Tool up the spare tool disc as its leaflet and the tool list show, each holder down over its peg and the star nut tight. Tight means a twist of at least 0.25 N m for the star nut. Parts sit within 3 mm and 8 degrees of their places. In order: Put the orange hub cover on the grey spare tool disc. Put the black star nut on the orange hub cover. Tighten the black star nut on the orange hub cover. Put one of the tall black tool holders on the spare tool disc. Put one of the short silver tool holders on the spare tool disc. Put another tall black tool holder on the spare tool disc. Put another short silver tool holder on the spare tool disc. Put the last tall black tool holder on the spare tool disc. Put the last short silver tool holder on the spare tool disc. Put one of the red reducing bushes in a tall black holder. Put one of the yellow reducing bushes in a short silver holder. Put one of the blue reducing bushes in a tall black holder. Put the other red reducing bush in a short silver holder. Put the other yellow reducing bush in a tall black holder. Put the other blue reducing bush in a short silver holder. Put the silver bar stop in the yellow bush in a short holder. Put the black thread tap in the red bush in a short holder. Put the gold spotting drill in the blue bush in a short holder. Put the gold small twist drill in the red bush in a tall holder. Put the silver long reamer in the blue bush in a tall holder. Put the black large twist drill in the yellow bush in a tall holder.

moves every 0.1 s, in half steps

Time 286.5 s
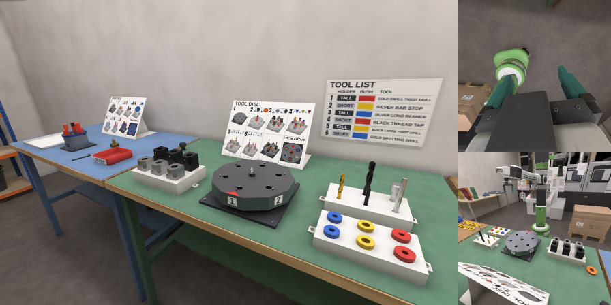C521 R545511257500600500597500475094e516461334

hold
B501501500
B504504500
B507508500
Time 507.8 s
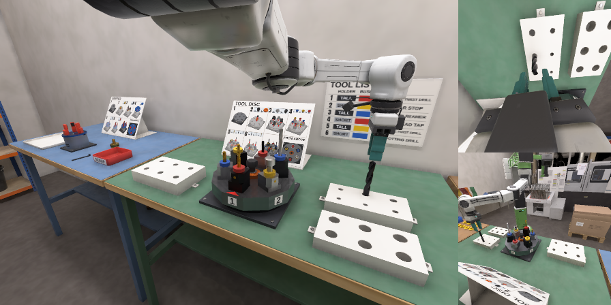C521 R603562392500600500456500410031e524496370

R500542498
R500546500e505516493
R500538500
R500520500
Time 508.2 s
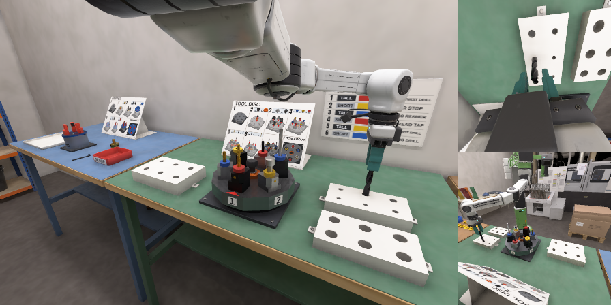C521 R603571392500600500456500410031e525500369

R500506500
hold
R500500500500500500469
hold
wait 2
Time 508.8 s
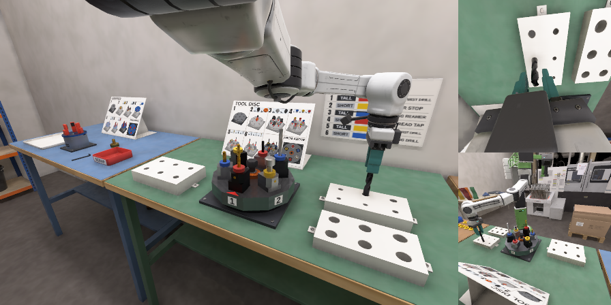C521 R603572392500600500456500410031e525500368

hold
hold
hold
hold
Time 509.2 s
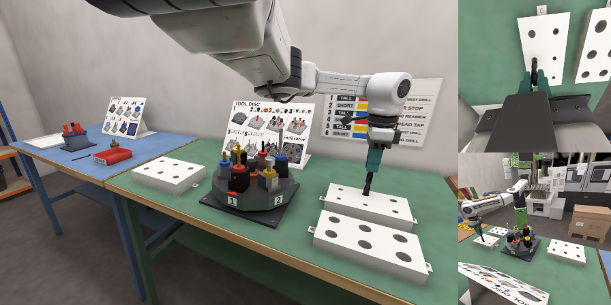C521 R603572392500600500456500410015e525500368

R500486500
R500460500
R498436500
R495426505
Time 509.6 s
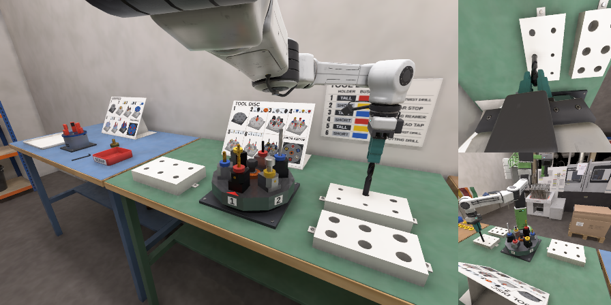C521 R603562392500600500456500410015e524497370

R483426517
R464426539
R445434556e455462520
R432444565e447464520
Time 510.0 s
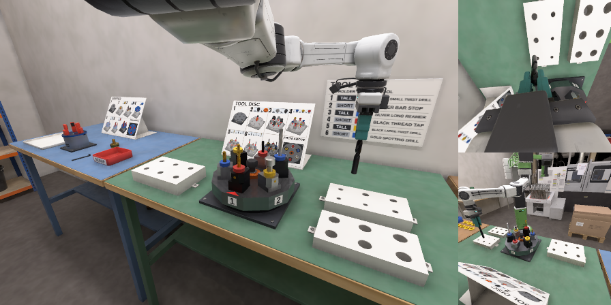C521 R594548401500600500456500410015e517490373

R426452564e444470518
R420458563e440474515
R417462561
R413462558
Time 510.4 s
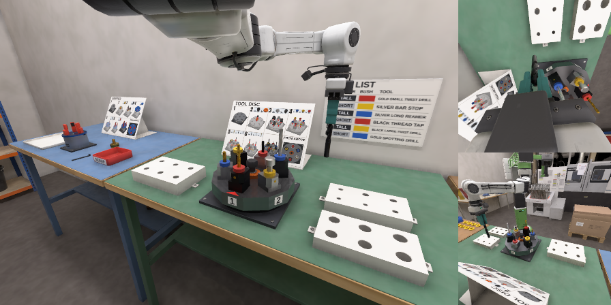C521 R577539415500600500456500410015e505484377

R410466552
R407468549
R406468545
R403470539
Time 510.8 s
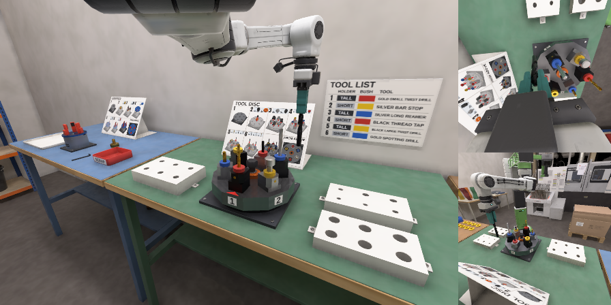C521 R556532425500600500456500410015e491481378

R400472534e426482495
R395474529e423482491
R395476525e429486490
R394480519e429492486
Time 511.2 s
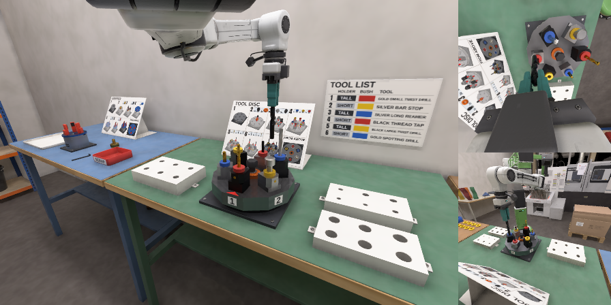C521 R533527431500600500455500410015e475478376

R393488513e424496481
R392494509e423496477
R401508505
R419524502
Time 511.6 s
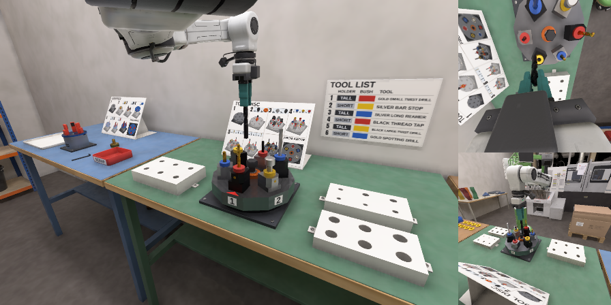C521 R513527433500600500456500410015e459478372

R445538500
R473540499
R491530497
hold
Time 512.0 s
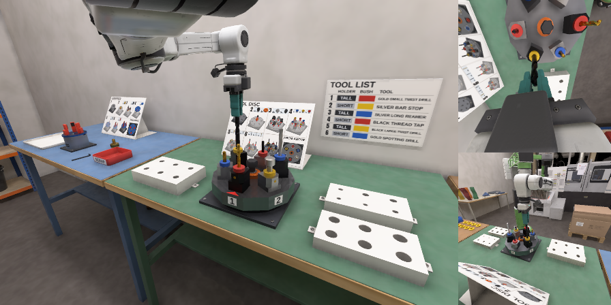C521 R506535433500600500456500410015e454483369

R500500500
R502498500
hold
R502502500
R500508500
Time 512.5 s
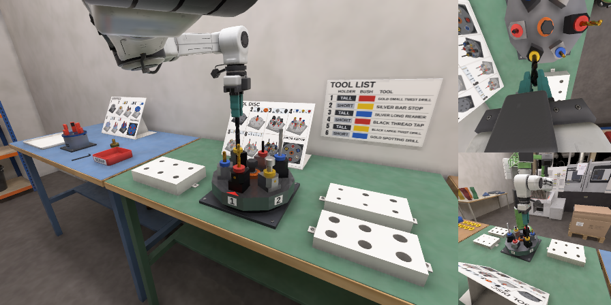C521 R506536433500600500456500410015e454483369

R500518500
R498524500
R500530500
R500536500
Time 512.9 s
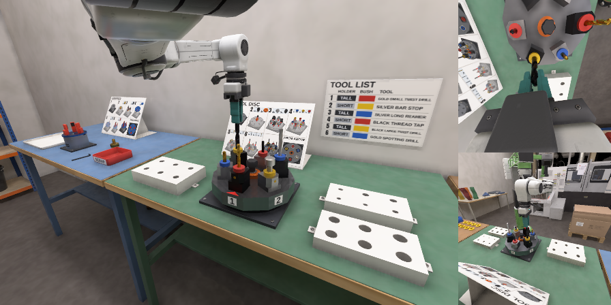C521 R506542433500600500456500410015e454486369

R500534498e500514498
R500526500e500510498
R500514500e500506498
Re502502502
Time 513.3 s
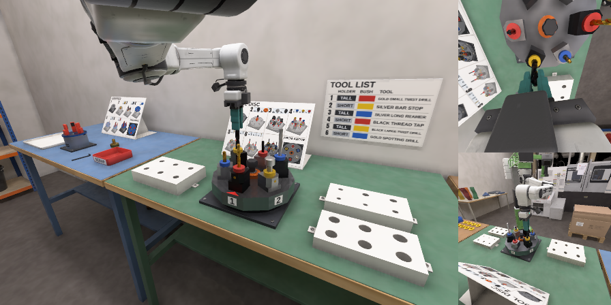C521 R506547433500600500456500410015e454489369

hold
hold
hold
R500502498500500500516
hold
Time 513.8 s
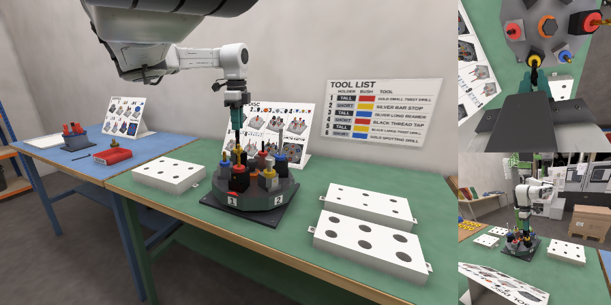C521 R506547433500600500456500410015e454489369

hold
R500502500
hold
hold
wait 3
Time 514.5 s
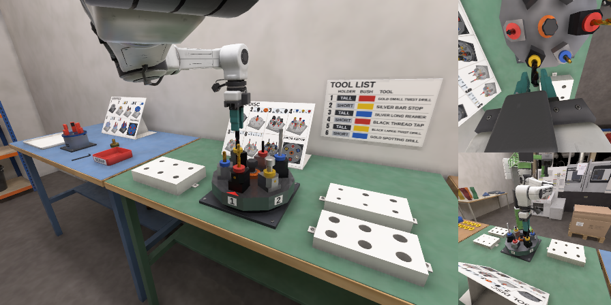C521 R506547433500600500456500410030e454489369

hold
R500484500
R500456500
R507436493
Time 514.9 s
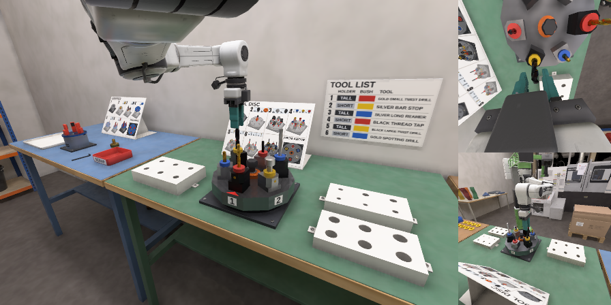C521 R506543433500600500456500410031e454487369

R517430479
R535438459e491472497
R554452438e494474499
R567468421
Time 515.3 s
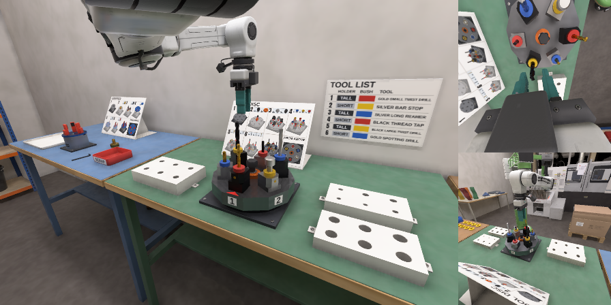C521 R513530425500600500456500410031e453481369

R573478416
R575484416
R574490414
R576494413e528502511
